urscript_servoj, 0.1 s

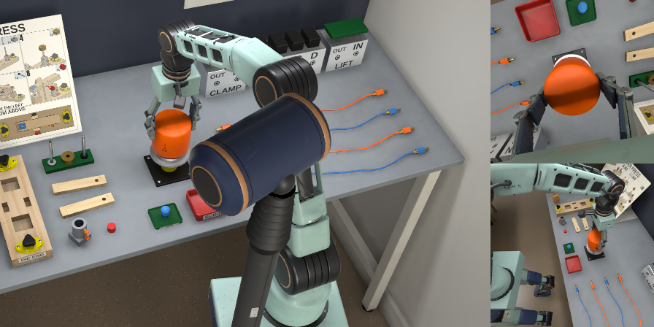R joints -15 25 11 93 -5 62 13, 496 204 1001, 0 0 -100, -25 97 0, 89. Torso joints 329. Base. Camera -798 423 2427, 62 -20 -76, -17 -98 12
servoj([-0.2637, 0.4438, 0.1958, 1.6230, -0.0933, 1.0840, 0.2351])
rq_move(91)
set_torso([0.329])
set_base([0.000, 0.000, 0.0000])

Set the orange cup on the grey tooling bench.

servoj([-0.2520, 0.4331, 0.1958, 1.5301, -0.0860, 1.1882, 0.2127])
rq_move(109)
